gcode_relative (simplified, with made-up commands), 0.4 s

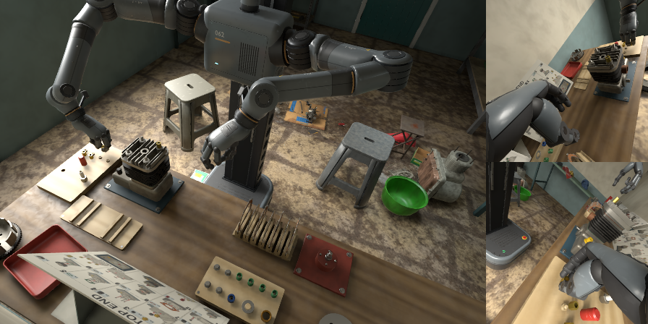R 493 -358 37, 0 -1 -100, -2 100 -1, 5, tips 16 34 124, 24 56 125, 6 57 124, -14 43 56. L 505 144 243, 0 0 -100, -83 56 0, 47, tips 17 -15 124, 26 -78 125, 6 -78 125, -13 -40 66. Base. Camera 1014 399 832, -65 -24 -72, -43 90 9

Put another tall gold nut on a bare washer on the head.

T1 G91 G1 X13.4 Y38.2 Z46.3 A-0.2 B0.3 C19.3 S0.0
T2 G91 G1 X0.0 Y0.0 Z0.0 A0.0 B0.0 C0.0 S47.4
